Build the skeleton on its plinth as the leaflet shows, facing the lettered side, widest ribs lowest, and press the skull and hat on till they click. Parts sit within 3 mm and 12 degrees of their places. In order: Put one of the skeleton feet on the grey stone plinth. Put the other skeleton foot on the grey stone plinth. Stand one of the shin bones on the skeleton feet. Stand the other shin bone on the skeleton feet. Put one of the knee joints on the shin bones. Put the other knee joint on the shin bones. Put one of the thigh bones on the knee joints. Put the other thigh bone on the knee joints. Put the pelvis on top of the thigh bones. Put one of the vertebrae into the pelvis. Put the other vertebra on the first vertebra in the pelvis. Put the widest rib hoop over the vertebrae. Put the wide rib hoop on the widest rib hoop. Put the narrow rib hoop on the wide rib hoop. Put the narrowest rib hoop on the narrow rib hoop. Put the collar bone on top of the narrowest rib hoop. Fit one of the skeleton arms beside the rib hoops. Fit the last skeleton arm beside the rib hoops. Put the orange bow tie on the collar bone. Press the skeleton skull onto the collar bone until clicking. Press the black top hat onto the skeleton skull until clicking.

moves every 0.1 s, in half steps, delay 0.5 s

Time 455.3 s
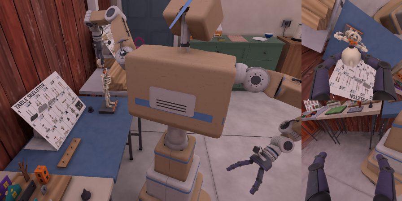C532 R595681384422550463474526593126t500426646i500574647e664597389 L413622575499600500547501412043t500530646i500470646e452545537

L503510501
L501506497
L501502497
L501502497
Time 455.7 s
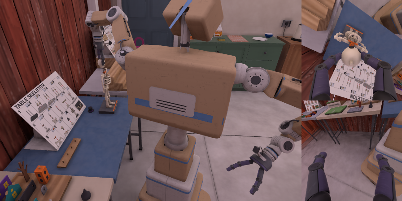C532 R595681384422550463474526593126t500426646i500574647e664597389 L415624576498600501546501411043t500530646i500470646e455545538

L499502498
L499502498
L498504497
L500504496
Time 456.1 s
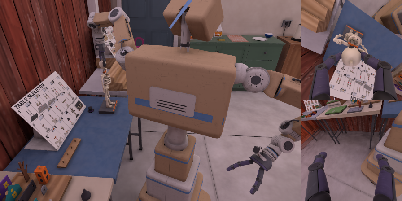C532 R595681384422550463474526593126t500426646i500574647e664597389 L416626577498600501546502411043t500530646i500470646e456546539

L501504497
L499504498
hold
hold
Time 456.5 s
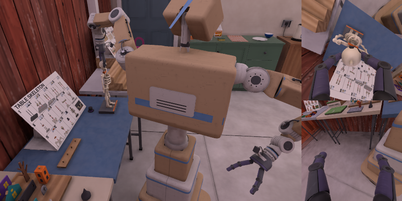C532 R595681384422550463474526593126t500426646i500574647e664597389 L416627577498600501546502411043t500530646i500470646e456547539

hold
hold
L501504497
L501510497
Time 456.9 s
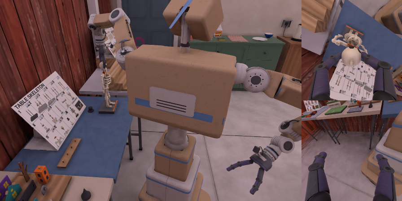C532 R595681384422550463474526593126t500426646i500574647e664597389 L416629576498600501546502411043t500530646i500470646e457548540

L499510498
L499510498
hold
L501502497
hold
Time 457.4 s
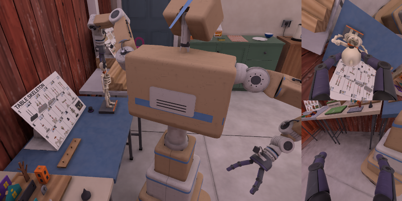C532 R595681384422550463474526593126t500426646i500574647e664597389 L416629576498600501546502411043t500530646i500470646e457548540

hold
L499498498
L499492498
L497490499
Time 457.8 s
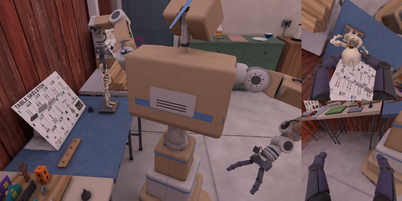C532 R595681384422550463474526593126t500426646i500574647e664597389 L416631576498600501546502411043t500529646i500470646e457549541

L499488498
L501490497
hold
hold
hold
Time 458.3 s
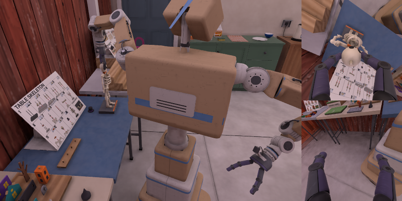C532 R595681384422550463474526593126t500426646i500574647e664597389 L416631576498600501546502411043t500529646i500469646e457549541

L499500498
L499502498
L499504498
L499502498
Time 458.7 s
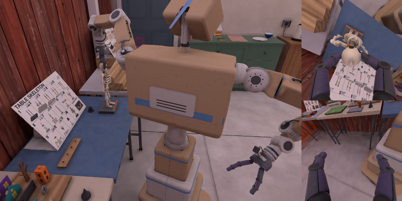C532 R595681384422550463474526593126t500426646i500574647e664597389 L416630576498600501546502411043t500529646i500469646e457549540

L500500496
hold
L499498498
hold
hold
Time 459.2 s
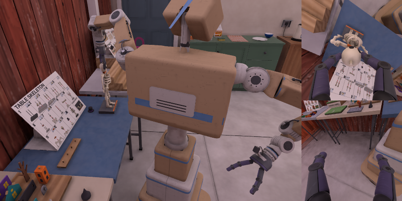C532 R595681384422550463474526593126t500426646i500574647e664597389 L416631577498600501546502411043t500529646i500469646e457549541

Lt500487496i500521494
Lt500495499i500507499
Lt500501500i500499500
Lt500503500i500497500
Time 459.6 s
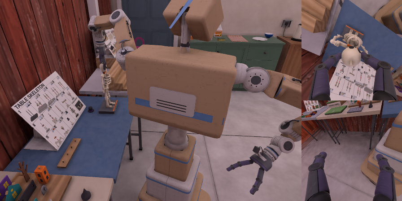C532 R595681384422550463474526593126t500426646i500574647e664597389 L416631576498600501546502411043t500529646i500469646e457549541

Lt500505500i500496500
Lt500507500i500495500
Lt500505500i500497500
Lt500502500
L498498497
L487496491
L473494484500498500500
